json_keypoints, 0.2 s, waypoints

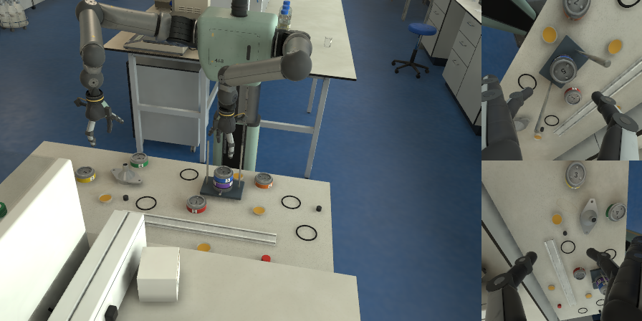R 481 -427 310, -2 0 -100, -98 18 2, 80, tips 0 -50 145, 23 103 129, 0 48 146, -23 103 129. L 311 12 229, -1 -1 -100, 81 59 -1, 95, tips 0 59 145, 23 -97 134, 0 -54 147, -23 -97 134. Base. Camera 1697 246 1162, -81 -9 -58, -16 98 7
{"right": {"points": [484.4, -427.2, 429.5, 530.8, -435.7, 308.3, 432.2, -417.9, 310.8], "thumb": [0.0, -50.0, 145.0], "index": [23.0, 102.6, 129.2], "middle": [0.0, 47.9, 146.5], "ring": [-23.0, 102.8, 129.0]}, "left": {"points": [312.4, 12.5, 349.2, 358.1, 45.5, 228.6, 264.7, -22.2, 229.9], "thumb": [0.0, 58.8, 145.1], "index": [23.0, -97.4, 133.9], "middle": [0.0, -54.3, 146.7], "ring": [-23.0, -97.0, 133.6]}, "base": [0.0, 0.0, 0.000]}

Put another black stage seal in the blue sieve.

{"right": {"points": [484.3, -427.1, 429.6, 530.7, -435.6, 308.5, 432.2, -417.8, 310.9], "thumb": [0.0, -50.0, 145.1], "index": [23.0, 101.8, 129.9], "middle": [0.0, 47.6, 146.5], "ring": [-23.0, 102.5, 128.7]}, "left": {"points": [315.1, 16.5, 399.7, 360.4, 50.1, 279.0, 266.8, -17.7, 280.3], "thumb": [0.0, 57.8, 145.1], "index": [23.0, -100.3, 131.4], "middle": [0.0, -54.9, 146.6], "ring": [-23.0, -101.7, 130.2]}, "base": [0.1, -0.1, 0.000]}
